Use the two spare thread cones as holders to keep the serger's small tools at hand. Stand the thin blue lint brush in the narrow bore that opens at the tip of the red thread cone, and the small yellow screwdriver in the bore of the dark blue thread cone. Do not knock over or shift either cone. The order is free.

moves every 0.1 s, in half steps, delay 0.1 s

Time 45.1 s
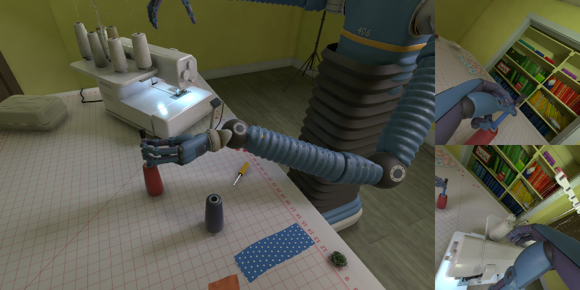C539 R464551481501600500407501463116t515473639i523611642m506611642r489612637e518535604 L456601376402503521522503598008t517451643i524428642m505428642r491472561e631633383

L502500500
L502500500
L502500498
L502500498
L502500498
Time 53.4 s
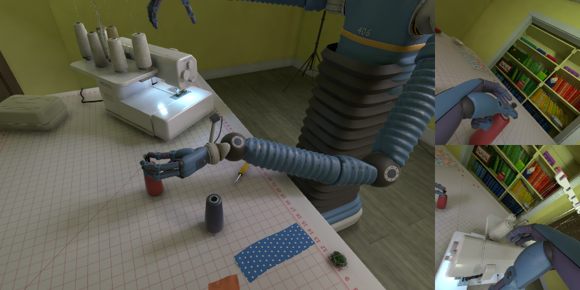C539 R464551481501600500407501463116t515473639i523611642m506611642r489612637e518535604 L456613376402503522522503598026t515456644i522414643m506416643r491472561e632638389

Li500497500m500497500
L506494499i500497499m500497499
L510492500m500497499
L516488499i501498499m500497499
L521482498m500497500
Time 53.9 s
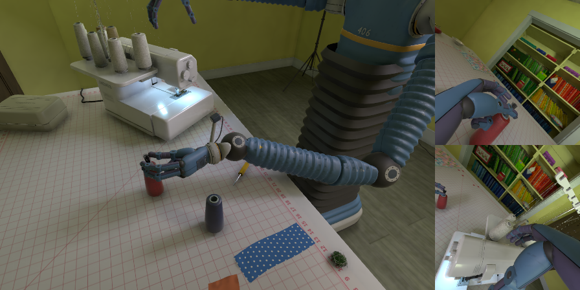C539 R464551481501600500407501463116t515473639i523611642m506611642r489612637e518535604 L457612376402503521522503598031t515456644i522409642m506410642r491472561e633638389

L529474496496500497500
L538470493493498493500e524478452
L542468492489500486500e529466434
L546470493484502478500e531454425
L544478496482504476500e530446422
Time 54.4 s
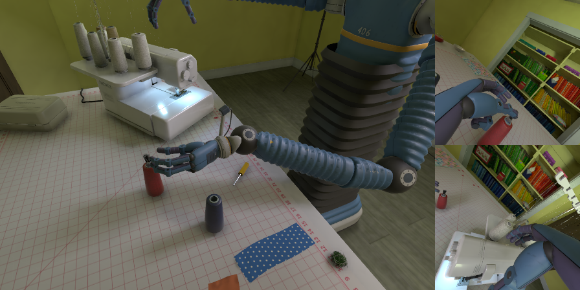C539 R464551481501600500407501463116t515473639i523611642m506611642r489612637e518535604 L464607375403509520521506598033t515456644i523408642m506408642r491472561e639635379

L537488499481506474500e524442427
L530496502481510474500
L528498503481512474500
L527502505481512474500
L527504507481512474500
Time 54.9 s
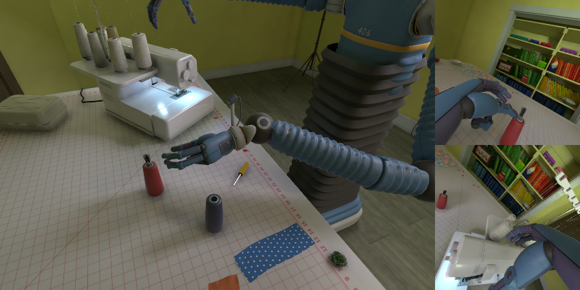C539 R464551481501600500407501463116t515473639i523611642m506611642r489612637e518535604 L474606375409534522529517594033t515456644i523408642m506408642r491472561e646621361

L527504509480514476500
L526504513482516476500e506442458
L524504513482518476500
L524504511482518476500
L528508512482518478500
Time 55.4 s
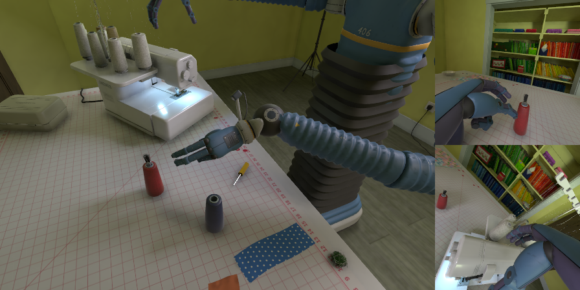C539 R464550481501600500407501463116t515473639i523611642m506611642r489612637e518535604 L481610377422557525545525586033t515456644i523408642m506408642r491472561e650606349

L528508514482520478500
L528506512482520478500
L530504514483520480500
L532506512483522480500
L532506514483524480500
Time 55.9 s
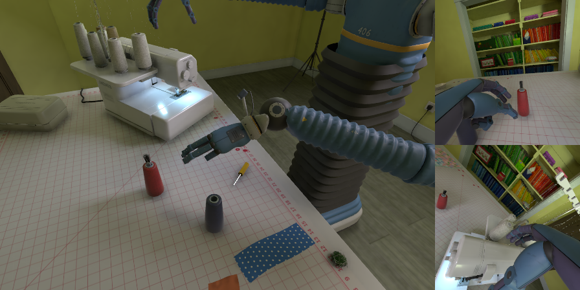C539 R464551481501600501407501463116t515473639i523611642m506611642r489612637e518535604 L489613380439575526564527572033t515456644i523408642m506408642r491472561e652595342

L530506514483524482500e502454480
L529508516483524482500
L530506514483524482500
L528504516485524483500
L528502512485526485500
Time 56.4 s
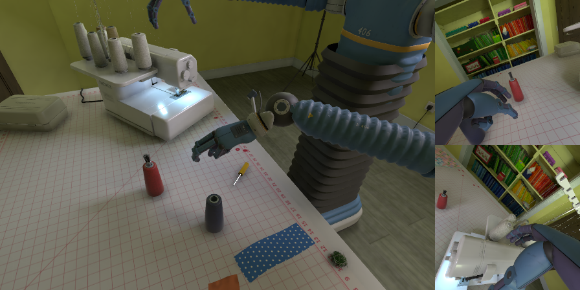C539 R464551481501600501407501463116t515473639i523611642m506611642r489612637e518535604 L498617383458588524582525552033t515456644i523408642m506408642r491472561e654584337

L531504510486526487500
L533504510486526487500
L532504512486528487500
L532504512486528487500
L533504510486528487500
